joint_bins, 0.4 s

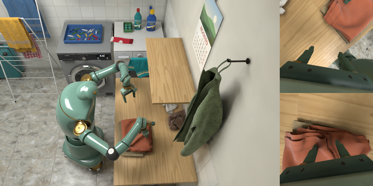R joints 121 46 -93 97 127 -103 60, 601 -219 916, 18 9 -98, 41 -91 0, 58. L joints 121 24 -67 105 146 -126 74, 489 44 1031, 14 -21 -97, -82 -57 0, 80. Torso joints 158. Base. Camera 469 -974 2450, 6 60 -80, 100 -6 3

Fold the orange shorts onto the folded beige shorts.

128 128 128 128 128 128 128 134 129 128 128 128 129 128 128 186 127 128 128 128
